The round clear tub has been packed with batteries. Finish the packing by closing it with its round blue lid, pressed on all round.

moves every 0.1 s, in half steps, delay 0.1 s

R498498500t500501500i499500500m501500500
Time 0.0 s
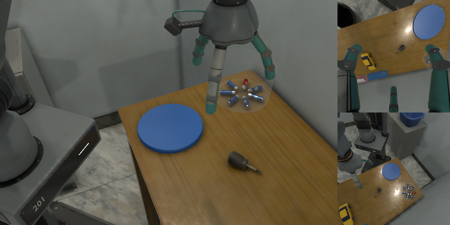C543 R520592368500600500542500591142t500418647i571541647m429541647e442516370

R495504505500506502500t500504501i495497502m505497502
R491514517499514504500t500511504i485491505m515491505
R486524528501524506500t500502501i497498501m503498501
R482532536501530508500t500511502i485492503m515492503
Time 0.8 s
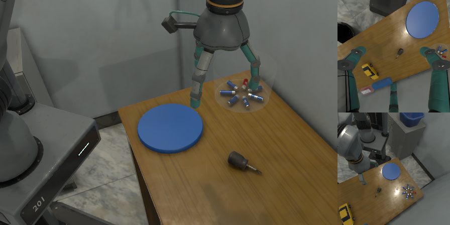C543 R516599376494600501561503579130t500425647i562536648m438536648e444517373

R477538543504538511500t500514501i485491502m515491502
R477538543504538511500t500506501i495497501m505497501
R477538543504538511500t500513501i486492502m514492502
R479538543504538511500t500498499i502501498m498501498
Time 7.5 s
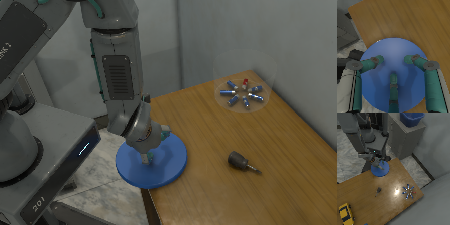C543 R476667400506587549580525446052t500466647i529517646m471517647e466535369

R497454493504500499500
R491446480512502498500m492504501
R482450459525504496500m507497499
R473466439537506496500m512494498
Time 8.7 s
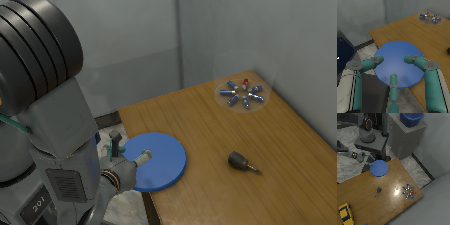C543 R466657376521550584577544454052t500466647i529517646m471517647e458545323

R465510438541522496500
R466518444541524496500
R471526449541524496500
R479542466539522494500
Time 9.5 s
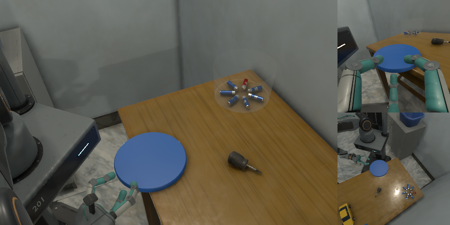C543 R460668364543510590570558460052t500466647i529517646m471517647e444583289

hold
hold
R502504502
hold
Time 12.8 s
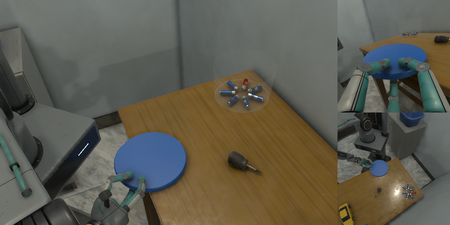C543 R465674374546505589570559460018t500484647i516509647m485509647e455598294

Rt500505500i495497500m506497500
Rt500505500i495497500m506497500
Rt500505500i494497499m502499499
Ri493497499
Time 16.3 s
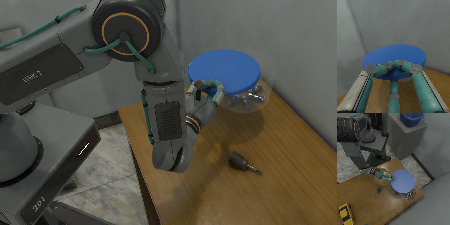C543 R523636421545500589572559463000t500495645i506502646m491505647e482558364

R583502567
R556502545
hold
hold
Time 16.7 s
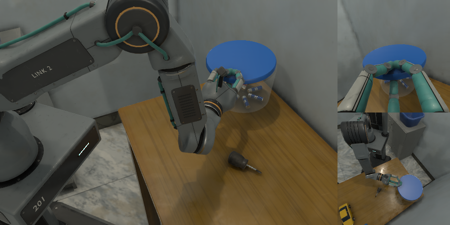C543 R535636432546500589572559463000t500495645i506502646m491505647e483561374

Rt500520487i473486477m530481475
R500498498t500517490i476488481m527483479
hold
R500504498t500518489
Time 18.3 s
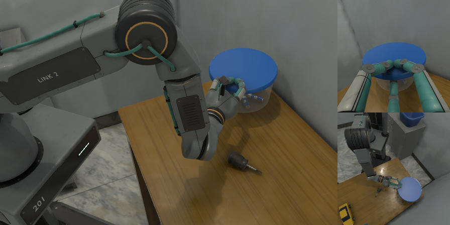C543 R537645432546504589572556460006t500491646i509504646m488507647e486567375

R498504498495500495500t500485501i513508500m488507499
R498506498495500495500t500489501i510507501m492505500
R498506498495500495500t500490500i509506500m493504500
R498506500495500495500t500491500i508505500m494503500
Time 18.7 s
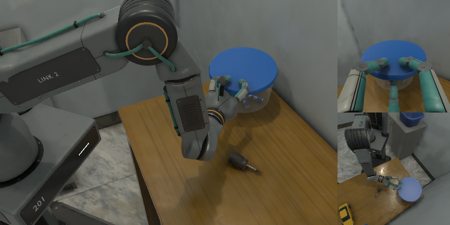C543 R537646432546505589574553458030t500477646i520511646m479512646e486567375

R498504500495500495500
R498504500
hold
hold
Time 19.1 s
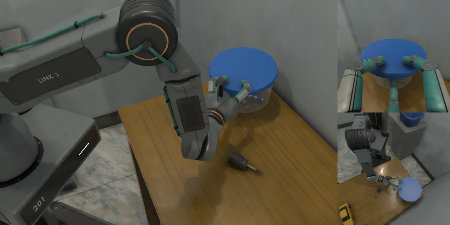C543 R537648432546506588575550457045t500469646i526515646m474515646e486568375

hold
hold
hold
hold
R496496497
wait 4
R491496482496500501500t500499500i501501500m499501500
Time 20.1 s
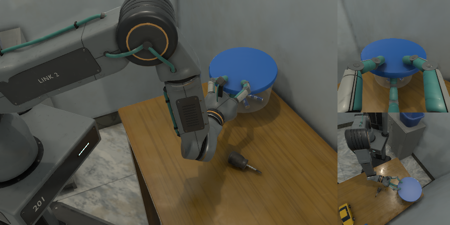C543 R537648432546506588575550457045t500469646i527515646m473515646e486568375

R483494467491500503500t500497500i503502500m498502500
R475488452483500507500
R472484447476498512500t500495500i504503500m496502500
R478472460469498516500
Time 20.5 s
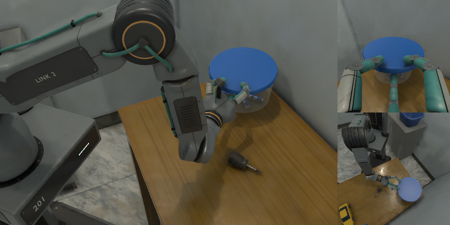C543 R535647428546511588574550455050t500467646i529516646m472517646e485565372

R487462478465498519500t500495500i505503500m495503500
R497454495462500521500
R503450507460500520500t500495500i505503500m495503500
R506450513460500520500
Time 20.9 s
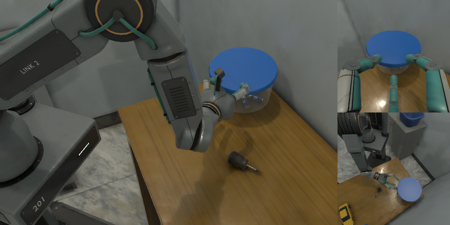C543 R532643423544530585570548447060t500462646i533519646m467519647e478550370

R508450515459500520500t500495500i505503500m495503500
R509452520460500522500t500496500
R511456520460502520500t500494500i505503500m495503500
R512462524460502520500
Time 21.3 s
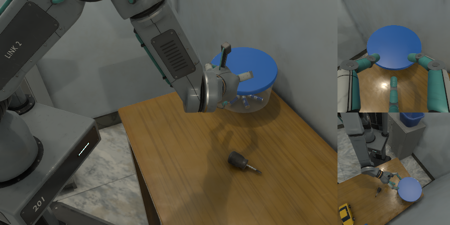C543 R533636425538553576565543437071t500457646i538522646m463522647e468536376

R514470526461502518500t500495500i505503500m495503500
R518478531461502518500t500496500
R519486535463502519500t500495500i505503500m495503500
R522492540463502519500t500496500
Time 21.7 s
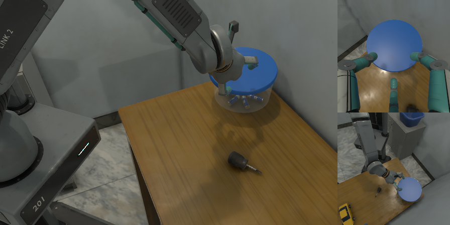C543 R535632429531572562561535429082t500451646i543525646m458525647e461530382

R524498542465502519500t500495500i505502500m495503500
R524506544463502519500t500496500
R524512544463500519500t500495500i504502500m495502500
R526514544463500519500t500496500i504502500m496502500
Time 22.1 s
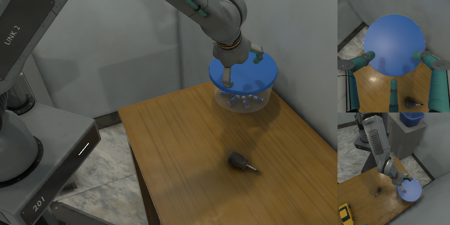C543 R539632436523586546557526423093t500445646i547527646m453527647e462533390

R526516544463502517500t500495500i504503500m496502500
R526516544463502517500t500496500i504503500m496502500
R524516544465502517500t500496500i504503500m496502500
R522514542467500515500t500497500m497502500
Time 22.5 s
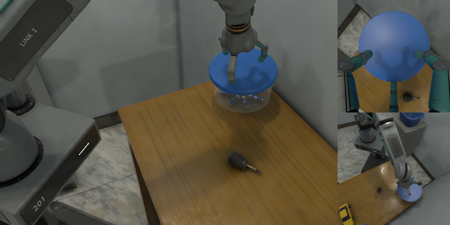C543 R543635443514595528555516418103t500440647i552530646m448530647e467542400

R519512535472500514500i502501500
R512508524m499501500
R506504511489502504500t500499500
hold
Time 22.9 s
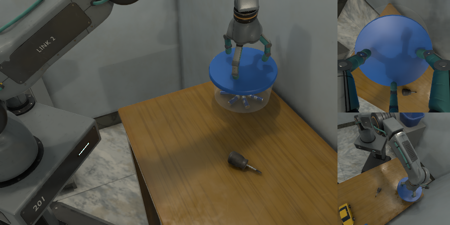C543 R546638449506599512554507416109t500437647i554531646m446531647e473556409

R498498500
hold
hold
Rt500497500i503502500m497502500
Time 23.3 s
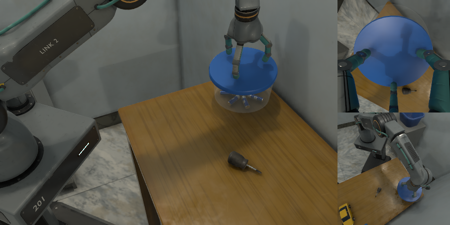C543 R546638450505599510554506416110t500437647i554531646m446531647e473558410

Rt500485498i513508498m487508498
Rt500470492i528516492m472516492
Rt500462483i535520484m465520484
Rt500470484i529517483m471517483
Rt500483489
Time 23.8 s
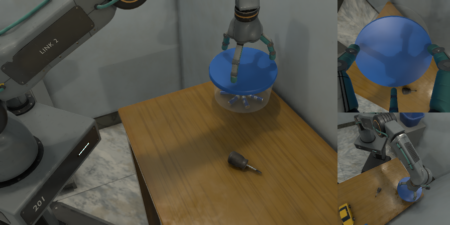C543 R546638450505599510554506416142t500409640i579546641m421546641e473558410

Rt500489492i507504494m493504494
Rt500495494
Rt500499497
hold
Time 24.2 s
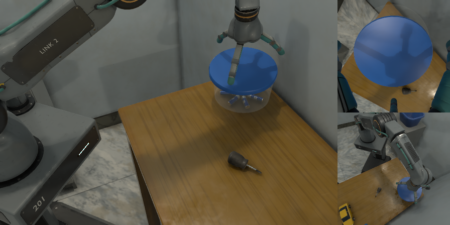C543 R546638450505599510554506416142t500391628i594555630m405555629e473558410

R498504500
R500518502
R500534502500500502500
R501546504
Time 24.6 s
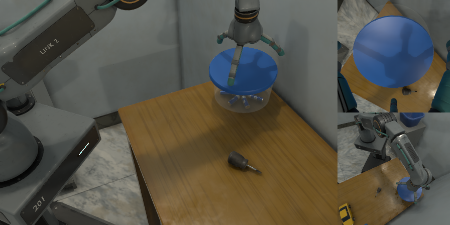C543 R546640450505599510554506416142t500392627i594555630m405555629e474558410

R500546502
R500538502
R500526502
hold
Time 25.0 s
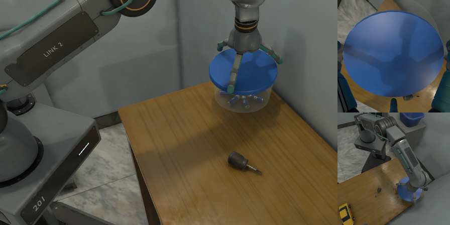C543 R546647450504599510554506416142t500392627i594555630m405555629e475562411

hold
hold
Rt500506506i495497504m510494507
R498498498
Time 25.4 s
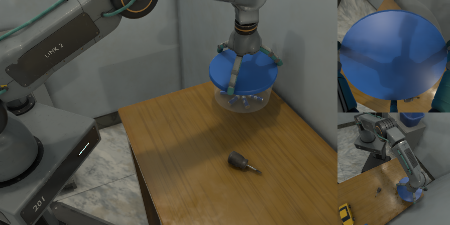C543 R547648451504599510554506416142t500392627i594555630m405555629e476563411

Rm499500499
Rt500501500i498499502m500500501
Rt500502500i497499502m501499501
Rm504498504
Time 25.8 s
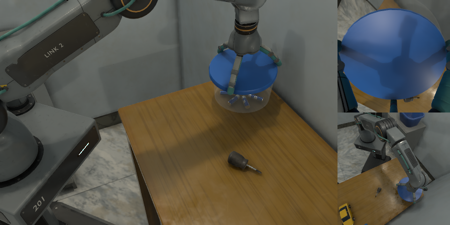C543 R546648451504599510554506416142t500394630i593554631m406554630e476563411

hold
hold
hold
hold
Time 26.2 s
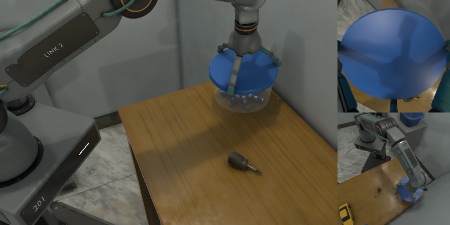C543 R547648451505599510554506416142t500394629i592553631m406554631e476563411

hold
hold
hold
hold
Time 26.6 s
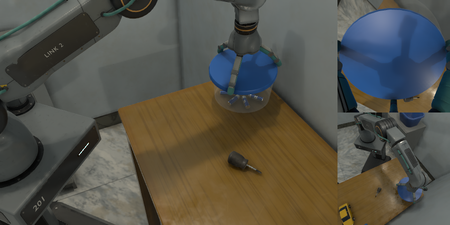C543 R547648451505599509554505416142t500394629i592553631m406554631e476563411

R501498504
R504498511498500502500
R509496520i499500501
R510496526495500503500
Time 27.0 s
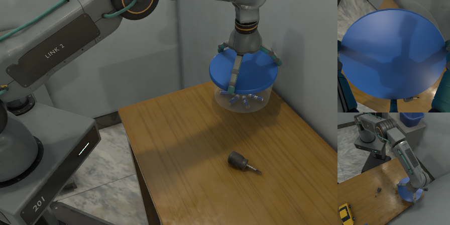C543 R547648452504600509554505416142t500394629i592553631m406554631e476564412

R510496526496500501500
R509496522496502501500
R506498513498512502500
R503498507500526502500
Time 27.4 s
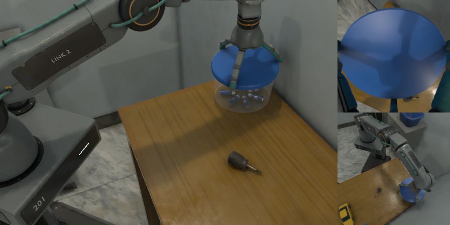C543 R549648456503600506553504415142t500394629i593554631m407554631e478573415

R500500502502538502500
R500502500502546502500t499502502i497498502m502498502
R498502500502548502500
R500502500501548504500
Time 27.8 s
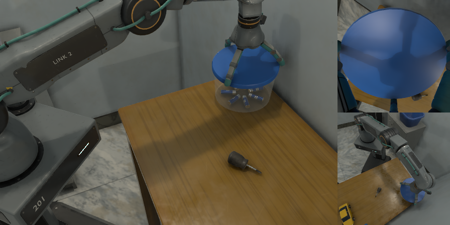C543 R549648456503600506535505406142t500394629i592554631m407554631e478575416

Ri499500501
R500502502
R499500504500500500500
R501502506500494498500
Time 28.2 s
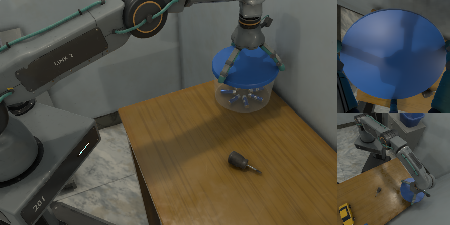C543 R549648457502600506518505402142t500394630i593554631m407554631e478577416

R501502506502492498500
R501504504t499502501i498498502
R500506502502498498500i497497503m504498503
R500510500
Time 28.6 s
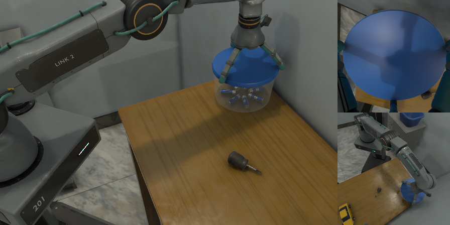C543 R550649457502600506521506402142t500396631i592554631m406554630e479579417

R500512500
R500514500t500501501i497498503
hold
R500510500
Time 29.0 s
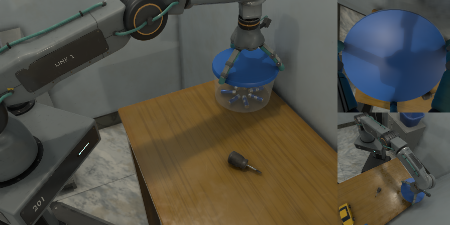C543 R549650457503600506521505402142t500395630i593553631m406554630e479579417

Ri495498503
Ri495498504
hold
Ri496499503m505497504
R502510500
R502514500
R502520502
R502526502
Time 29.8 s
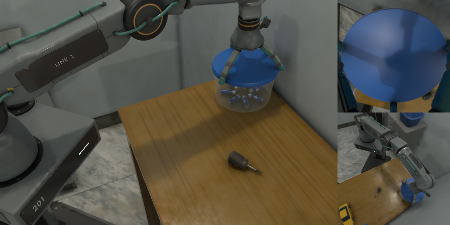C543 R549650457503600506521505402142t500395630i593554630m406554630e479579417

R502528502
R502530502
R502530502
hold
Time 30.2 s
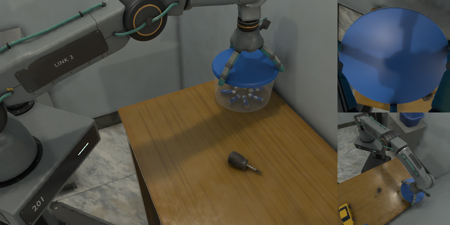C543 R549651457503600505521505402142t500394629i594554630m405554629e479580417

hold
hold
R501514504t500502502i496498504m504498504
R501500504t500501501i498499502m501499502
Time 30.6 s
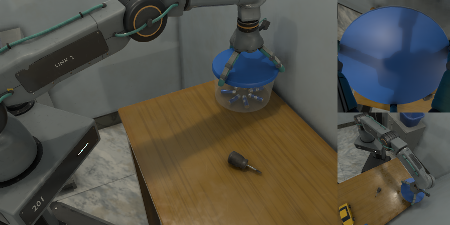C543 R549652457503600505521504402142t500393629i595555629m405554629e479581417

R502480502t500499499i501500500m499500500
R502460502t500498498
R502440500
R500428498t500498499
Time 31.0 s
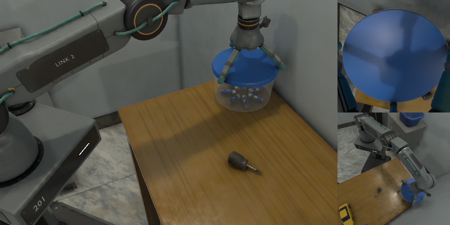C543 R549649458503600506521505402142t500392628i596555628m403555628e478579417

R495424495i499500500m501500500
R487422494
R468420487
R447418478
